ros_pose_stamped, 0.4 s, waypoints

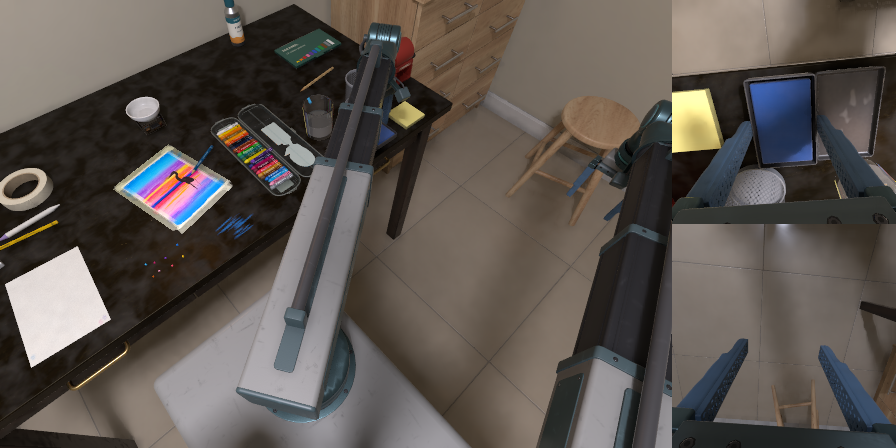R 775 34 30, 0 0 -100, 0 100 0, 80. L 581 543 30, -1 0 -100, -100 0 1, 72. Camera 9 53 717, 36 40 -84, 75 -67 0
right_pose: {position: {x: 0.7748, y: 0.0341, z: 0.0301}, orientation: {x: 0.000, y: -1.000, z: 0.001, w: 0.000}}
right_gripper: {position: 0.0800}
left_pose: {position: {x: 0.5810, y: 0.5434, z: 0.0300}, orientation: {x: 0.705, y: -0.709, z: -0.002, w: 0.003}}
left_gripper: {position: 0.0720}

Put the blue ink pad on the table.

right_pose: {position: {x: 0.7742, y: 0.0346, z: 0.0220}, orientation: {x: 0.000, y: -1.000, z: 0.000, w: 0.000}}
left_pose: {position: {x: 0.5813, y: 0.5433, z: 0.0214}, orientation: {x: 0.705, y: -0.709, z: -0.002, w: 0.003}}
left_gripper: {position: 0.0679}
